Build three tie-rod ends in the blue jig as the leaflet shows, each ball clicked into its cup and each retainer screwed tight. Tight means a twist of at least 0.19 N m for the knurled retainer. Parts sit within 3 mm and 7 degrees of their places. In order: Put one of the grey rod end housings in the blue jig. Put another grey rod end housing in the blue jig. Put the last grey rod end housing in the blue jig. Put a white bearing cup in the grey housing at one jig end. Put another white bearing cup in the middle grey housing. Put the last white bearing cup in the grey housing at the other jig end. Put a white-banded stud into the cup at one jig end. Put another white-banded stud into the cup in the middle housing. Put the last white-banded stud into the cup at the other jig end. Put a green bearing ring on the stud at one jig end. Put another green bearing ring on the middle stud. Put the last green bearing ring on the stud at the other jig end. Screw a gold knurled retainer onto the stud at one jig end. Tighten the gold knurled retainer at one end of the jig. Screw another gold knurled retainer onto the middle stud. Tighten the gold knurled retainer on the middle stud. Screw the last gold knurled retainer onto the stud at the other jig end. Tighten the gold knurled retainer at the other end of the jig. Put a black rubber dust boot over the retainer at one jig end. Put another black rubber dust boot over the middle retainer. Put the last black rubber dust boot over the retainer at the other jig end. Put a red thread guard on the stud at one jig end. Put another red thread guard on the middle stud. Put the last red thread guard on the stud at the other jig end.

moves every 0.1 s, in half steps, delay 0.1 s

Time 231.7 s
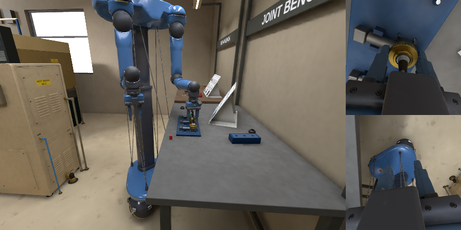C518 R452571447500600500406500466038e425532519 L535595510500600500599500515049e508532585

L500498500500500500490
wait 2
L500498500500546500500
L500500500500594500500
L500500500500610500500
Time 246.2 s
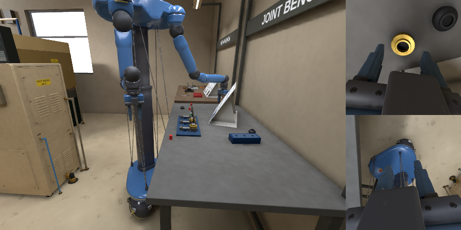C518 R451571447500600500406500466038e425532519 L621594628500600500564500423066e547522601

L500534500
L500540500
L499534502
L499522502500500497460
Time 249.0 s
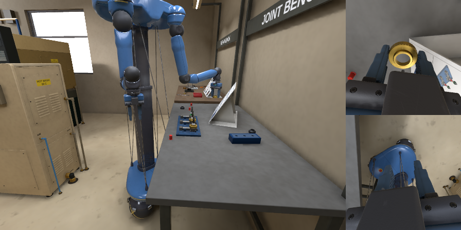C518 R451571447500600500406500466038e425532519 L599576617501600500581499442049e523530592

L448486407499470502500
L450486404499472502500
L450486404499472502500
L451488407499470502500
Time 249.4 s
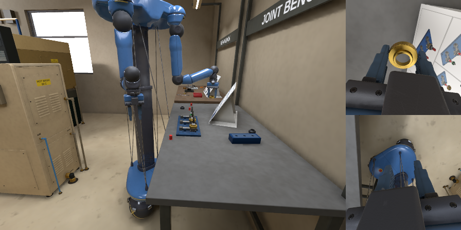C518 R452571447500600500406500466038e425532519 L587573597500600501592500461049e509532587

L451488407498470499500
L450486404498472499500
L450486404499472502500
L449488405499472502500
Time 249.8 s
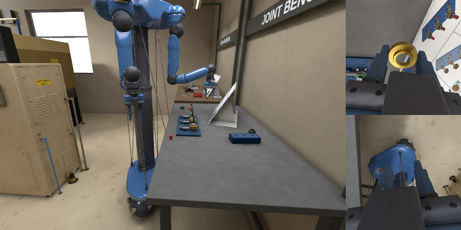C518 R452571447500600500406500466038e425532519 L576570576501600501598499482049e499532588

L448488410497474500500
L444492419497472500500
L437498428499466502500
L426510438499468502500
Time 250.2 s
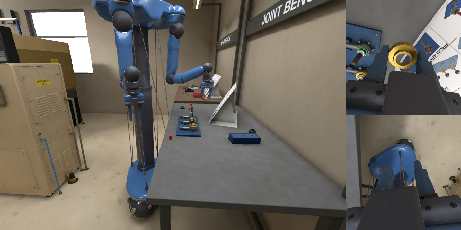C518 R452571447500600500406500466038e425532519 L565567557501600501600499503049e497531593

L416524445497472500500
L412530450497474500500
L416530455499476502500
L437524467499480502500
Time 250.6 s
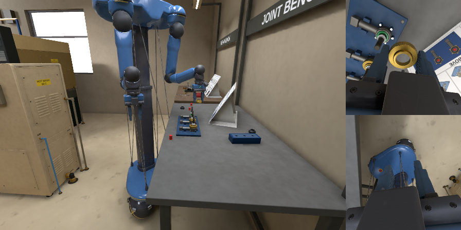C518 R452571447500600500406500466038e425532519 L547571544501600501597499525049e494530602

L461516478499486502500
L480508490
hold
L498500499
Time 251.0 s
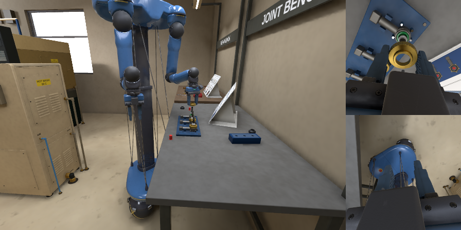C518 R452571447500600500406500466038e425532519 L538575539500600500594500535049e496529606

hold
hold
hold
L500514500
L500532500
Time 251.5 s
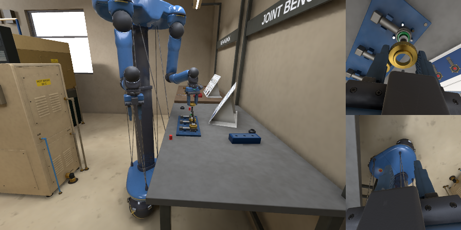C518 R452571447500600500406500466038e425532519 L537575539500600500594500535049e496529606

L499552502
L499562502
L499560502
L500550500
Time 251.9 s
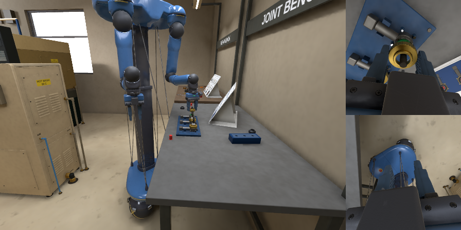C518 R452571447500600500406500466038e425532519 L537587539500600501594500535049e495529607

L500536500
L500522500
L500510500
hold
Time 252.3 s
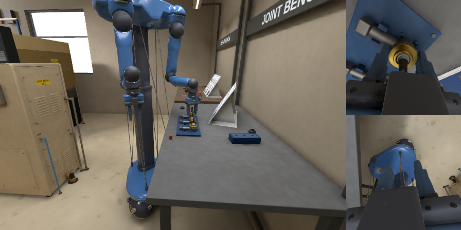C518 R452571447500600500406500466038e425532519 L537594539500600500594500535049e495529607

hold
hold
L500504500500546500500
L500506500500592500500
L500506500500608500500
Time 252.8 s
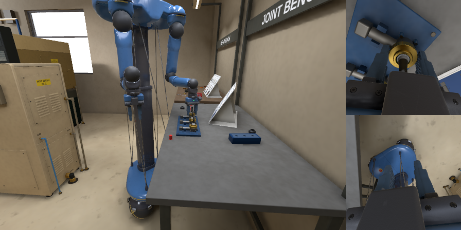C518 R451571447500600500406500466038e425532519 L537594539500600500598500521049e495529607

L500506500500612500500
L500506500500612500500
L500504500500612500500
L500504500500612500500
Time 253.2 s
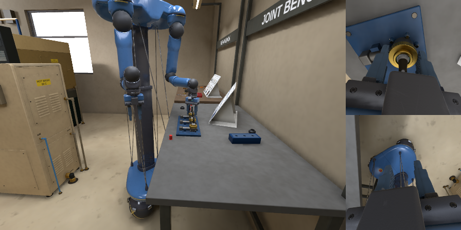C518 R451571447500600500406500466038e425532519 L537594539500600500582500442049e495529607

L500504500500612500500
L498504499500610500500
L498504499500610500500
L498504499500612500500
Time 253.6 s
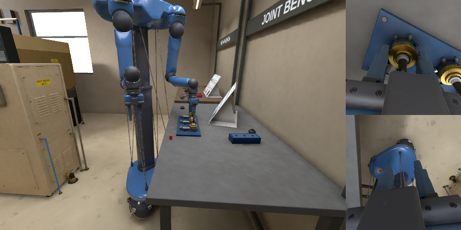C518 R451571447500600500406500466038e425532519 L538594539500600500511500401049e495529607

L498504499500612500500
L498504499500612500500
L498504499500612500500
L500504500500612500500
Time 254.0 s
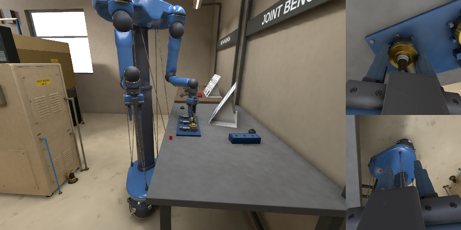C518 R452571447500600500406500466038e425532519 L537594539500600500433500426049e495529607

L500504500500610500500
L500504500501610498500
L499504502500612500500
L499504502500612500500
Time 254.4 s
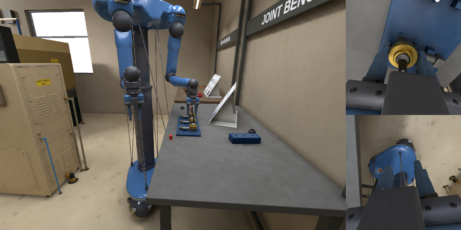C518 R451571447500600500406500466038e425532519 L537594539500600500400500500050e496529607

L499504502500612500500
L499504502500610500500
L499504502501610498500
L499504502501612498500
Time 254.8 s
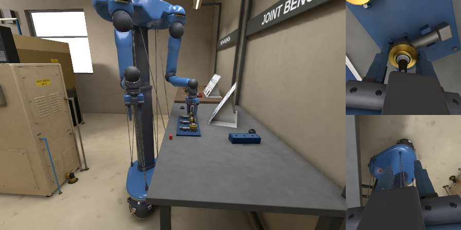C518 R451571447500600500406500466038e425532519 L537594539500600500434500575049e495529607

L499504502500612500500
L500504500500612500500
L500504500500612500500
L500504500500612500500
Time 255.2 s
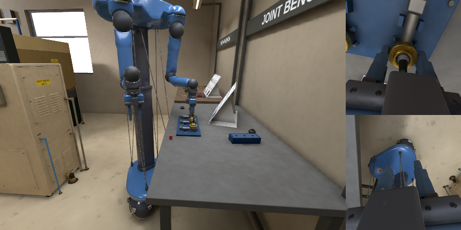C518 R452571447500600500406500466038e425532519 L537595539501600500512500599049e496529607

L500504500500604500500
L500504500500564500500
L500504500500522500500
hold
